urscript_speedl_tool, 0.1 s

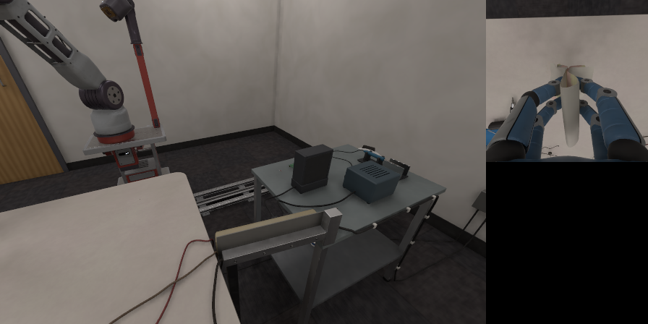R -737 287 369, 0 100 0, 91 0 41, 0, tips 18 -5 147, 18 10 147, -18 7 147, -18 -8 147. Base. Camera 1187, -1 49 87, 100 3 0

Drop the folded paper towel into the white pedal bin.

speedl(in_tool([0.013, 0.118, 0.006, 0.00, 0.00, 0.00]), a=5)
rq_move(255)
set_thumb([0.000, 0.000, 0.000])
set_index([0.000, 0.000, 0.000])
set_middle([0.000, 0.000, 0.000])
set_ring([0.000, 0.000, 0.000])
set_base([0.000, 0.000, 0.00])
